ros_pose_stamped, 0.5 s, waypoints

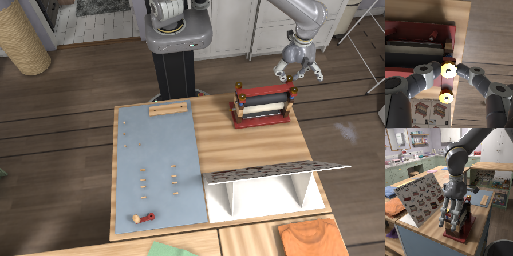R 423 441 193, 0 0 -100, -2 100 0, 20, tips 0 -23 175, 30 112 167, 0 20 177, -30 110 168. Base. Camera 1158 -5 1055, -54 4 -84, 13 99 -4
pose: {position: {x: 0.4233, y: 0.4410, z: 0.1934}, orientation: {x: 0.009, y: -1.000, z: -0.001, w: 0.002}}
gripper: {position: 0.0202}
thumb: {thumb_x: 0.0000, thumb_y: -0.0235, thumb_z: 0.1753}
index: {index_x: 0.0303, index_y: 0.1116, index_z: 0.1674}
middle: {middle_x: 0.0000, middle_y: 0.0200, middle_z: 0.1773}
ring: {ring_x: -0.0303, ring_y: 0.1103, ring_z: 0.1680}
base: {forward: 0.0000, left: 0.0000, turn_left: 0.000}

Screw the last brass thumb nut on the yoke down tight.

pose: {position: {x: 0.4246, y: 0.4408, z: 0.1953}, orientation: {x: -0.139, y: -0.990, z: 0.001, w: -0.001}}
gripper: {position: 0.0056}
thumb: {thumb_x: 0.0000, thumb_y: -0.0026, thumb_z: 0.1673}
index: {index_x: 0.0303, index_y: 0.0993, index_z: 0.1747}
middle: {middle_x: 0.0000, middle_y: -0.0111, middle_z: 0.1633}
ring: {ring_x: -0.0303, ring_y: 0.0974, ring_z: 0.1749}
base: {forward: 0.0000, left: 0.0001, turn_left: 0.000}
